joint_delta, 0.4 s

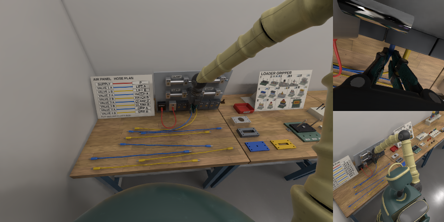R joints 139 10 21 109 -40 -34 32, 726 -112 86, 10 2 -99, 18 -98 0, 12. Torso joints 556. Head 6 43. Camera 131 8 610, 73 7 -68, 10 -100 0

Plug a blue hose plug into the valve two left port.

R504497496506498511505488 E499500
